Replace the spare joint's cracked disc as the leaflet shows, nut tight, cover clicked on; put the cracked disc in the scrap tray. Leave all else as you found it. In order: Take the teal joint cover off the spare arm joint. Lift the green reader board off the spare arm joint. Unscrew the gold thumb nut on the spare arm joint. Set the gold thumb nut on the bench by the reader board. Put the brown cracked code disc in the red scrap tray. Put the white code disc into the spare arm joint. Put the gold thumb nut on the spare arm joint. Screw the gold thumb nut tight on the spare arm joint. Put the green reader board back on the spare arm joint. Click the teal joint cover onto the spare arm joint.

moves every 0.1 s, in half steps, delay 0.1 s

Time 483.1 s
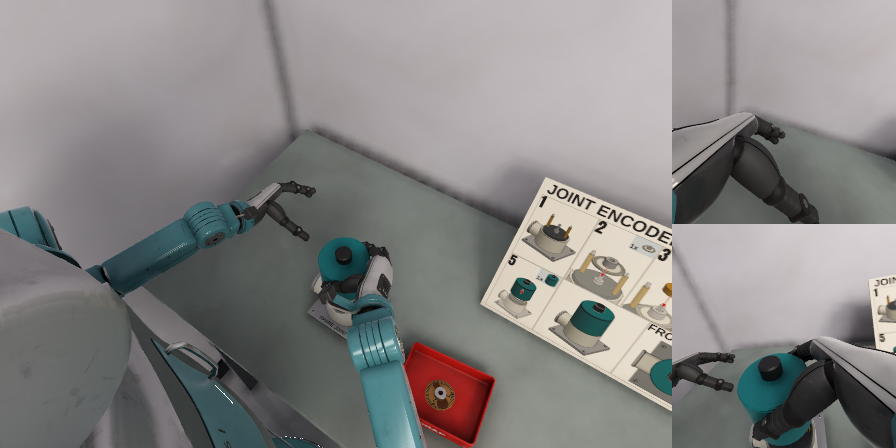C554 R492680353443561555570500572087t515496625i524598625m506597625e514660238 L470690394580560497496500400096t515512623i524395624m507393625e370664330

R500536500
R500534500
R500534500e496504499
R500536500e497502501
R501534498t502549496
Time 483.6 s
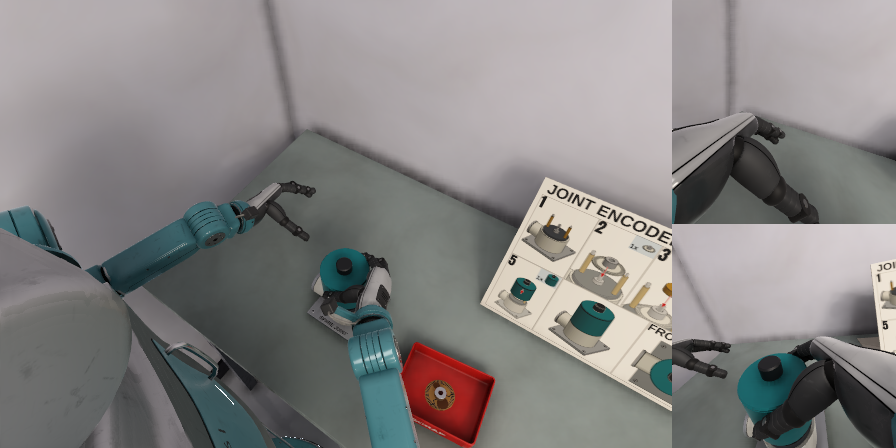C554 R491690353443561555570500572087t515496625i524598625m506597625e511662237 L470690394580560497496500400096t515512623i524395624m507393625e370664330

R500528500
R500516500
hold
hold
hold
R500508500
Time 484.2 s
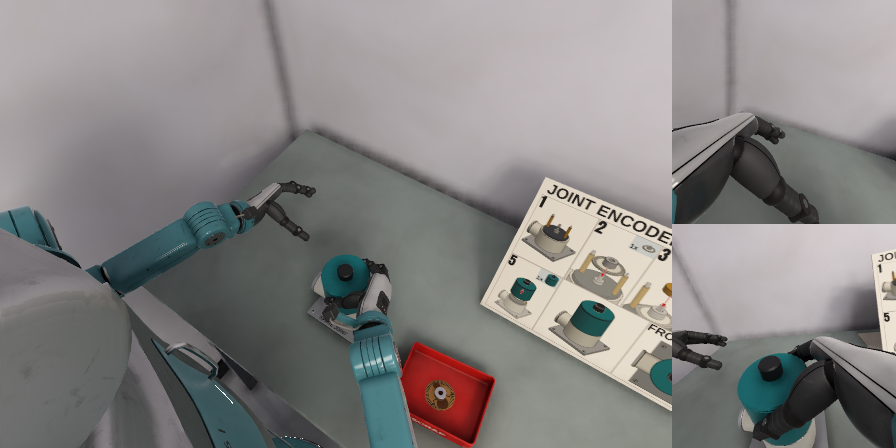C554 R492694353443561555570500572087t515496625i524598625m506597625e510662237 L470690394580560497496500400096t515512623i524395624m507393625e370664330

R500516500
R498524499
R498530499
R498536499
R498540499t500550496i497475502m499477498
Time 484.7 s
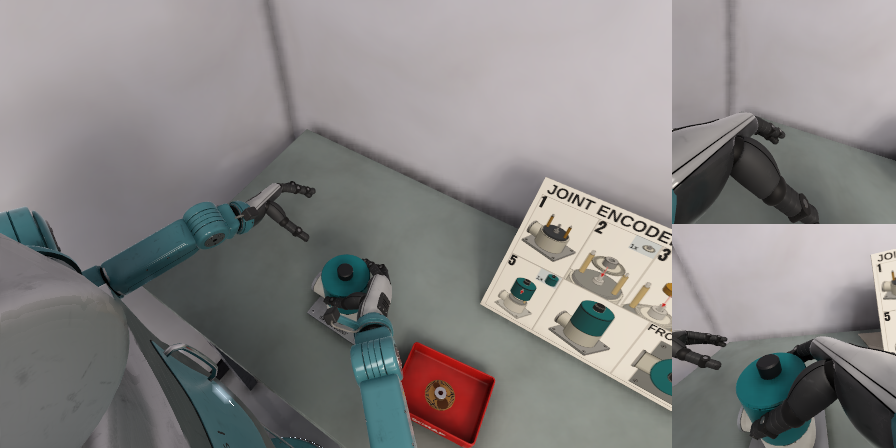C554 R492695353443560556569499572087t518495625i525598626m507596625e510662237 L470690394580560497496500400096t515512623i524395624m507393625e370664330

R497538501
hold
R496528499
R496520499
R496512502
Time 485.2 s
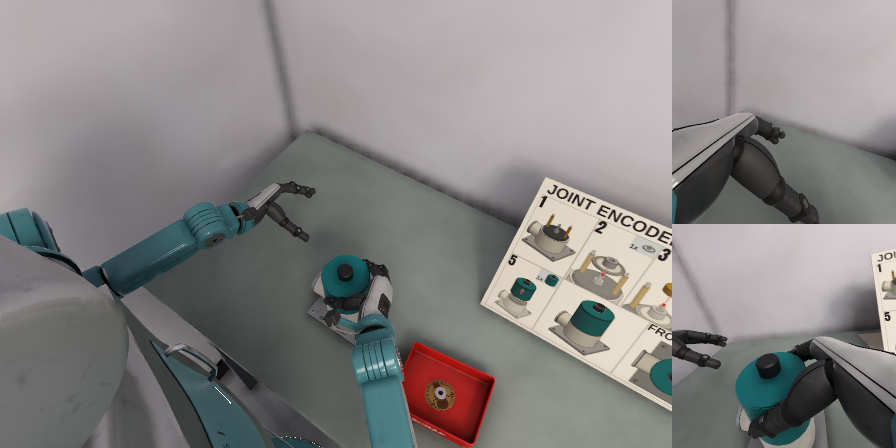C554 R492695353443560556569498572087t520495625i525598626m508596625e510662237 L470690394580560497496500400096t515512623i524395624m507393625e370664330

R497504501
R497498501
R497492501
R497492501
Rt504550496
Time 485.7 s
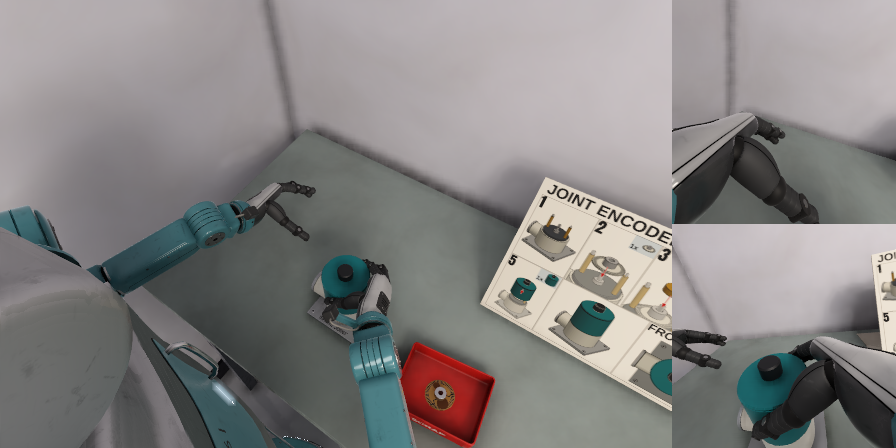C554 R492695353444562555570500572087t515496625i523598625m507597625e510663237 L470690394580560497496500400096t515512623i524395624m507393625e370665330

hold
hold
hold
hold
Rt506550496m499476497
hold
hold
hold
hold
Rt508550496
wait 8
Rt509550496
hold
hold
hold
hold
hold
hold
hold
R500498500t506528502i500486502m500487500
R500500500496502502500t500503500i500499500m500499500
Rt500499500i500501500m500501500
Rt501499500i500501500m500501500
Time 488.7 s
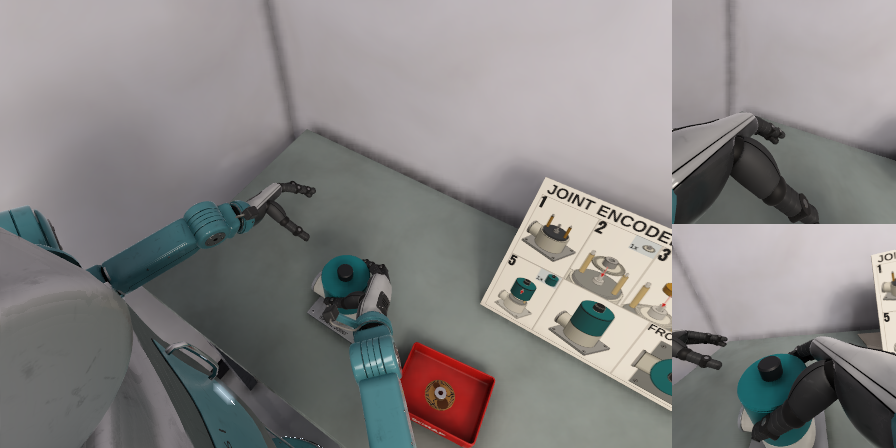C554 R492694353443561555570500572089t515494624i523599625m506597625e510663237 L470690394580560497496500400096t515512623i524395624m507393625e370664330

Rt502499500i500502500m500502500
Rt502499500i500502500m500502500
R498502499500500500500t501496499i501504499m500508500
R501500498501498498500t501496499i501504499
R511490488i502504499m501505500
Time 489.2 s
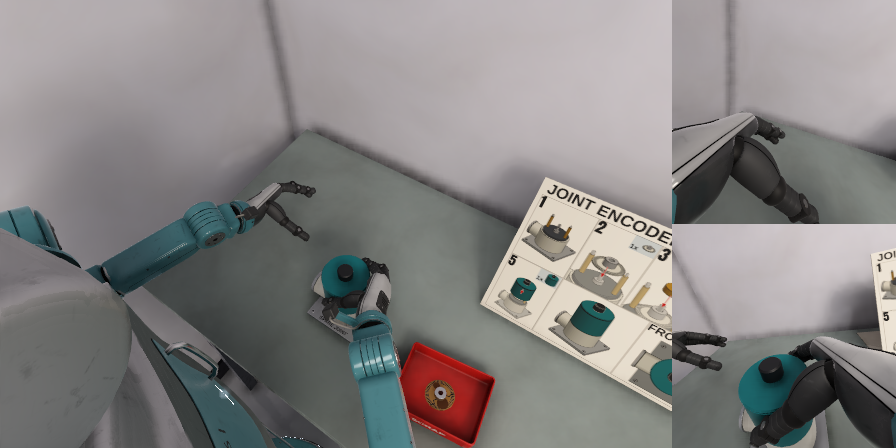C554 R491694353443561555570501571096t515490623i523604624m506604625e510663237 L470690394580560497496500400096t515512623i524395624m507393625e370664330

R522478479t500499500i501502500
R530468470i500499500
R534462468i500498501
R537460464e544478465
R540456460e546474461
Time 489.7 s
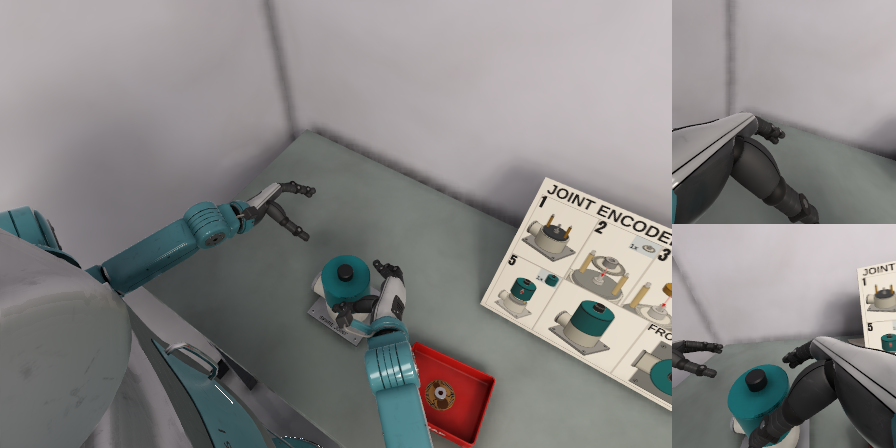C554 R498687347443561555570500572096t515488623i524604625m506607625e516661231 L470690394580560497496500400096t515512623i524395624m507393625e370664330

R547450452e549468454
R552442449e551462450
R552442449e548458451
R548448455e541460455
R535462466e531466466
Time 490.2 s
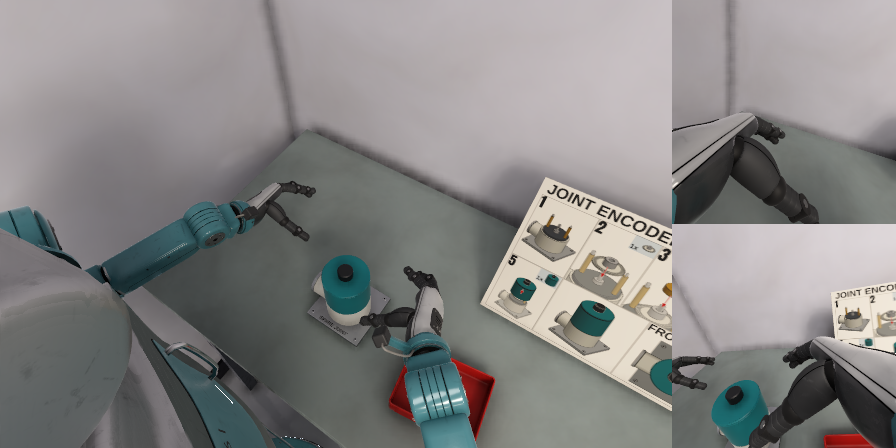C554 R511672334444562555570500572096t515488623i524606624m506607625e528652219 L470690394580560497496500400096t515512623i524395624m507393625e370664330

R523476477
R512486489
hold
hold
hold
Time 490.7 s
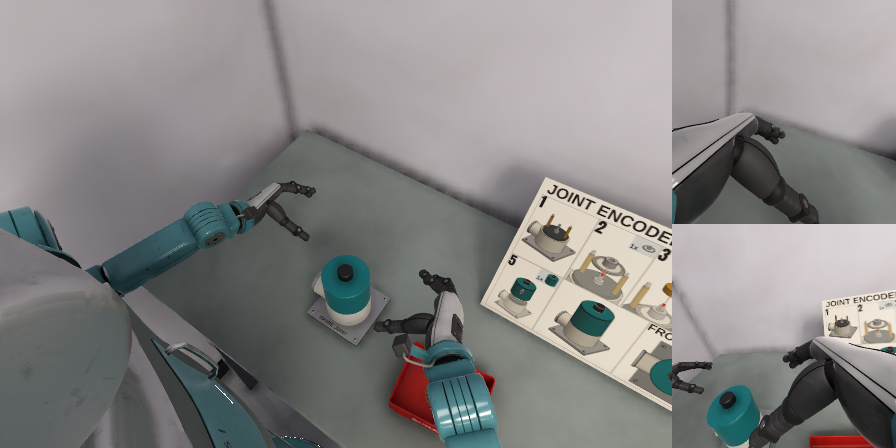C554 R516668330443562555570500572096t515488623i524606624m506607625e533646213 L470690394580560497496500400096t515512623i524395624m507393625e370664330

hold
hold
hold
hold
hold
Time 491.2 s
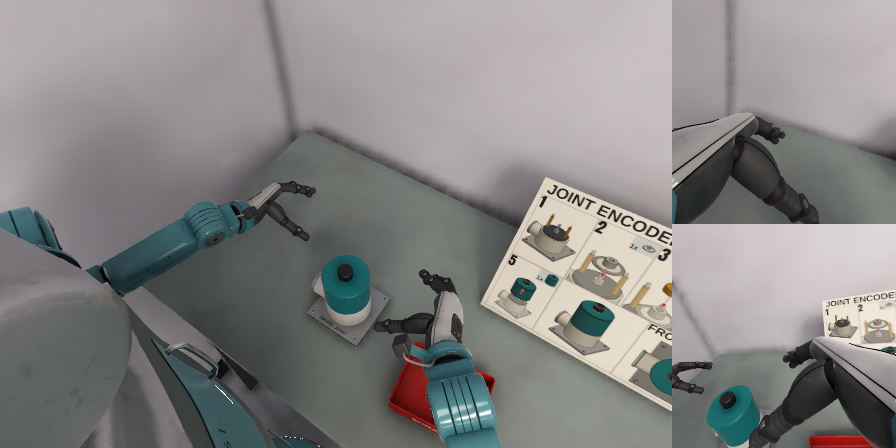C554 R516668330443562555570500572096t515488623i524606624m506607625e533646213 L470690394580560497496500400096t515512623i524395624m507393625e370664330

hold
hold
hold
hold
hold
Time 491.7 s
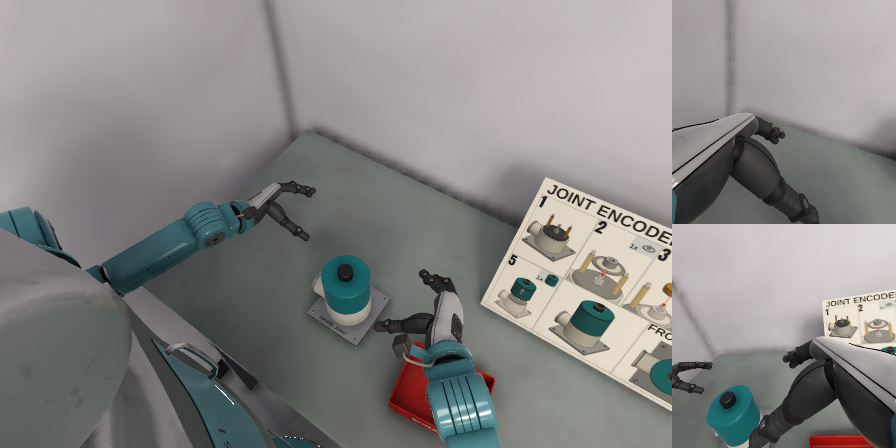C554 R516668330443562555570500572096t515488623i524606624m506607625e533647213 L470690394580560497496500400096t515512623i524395624m507393625e370664330

done
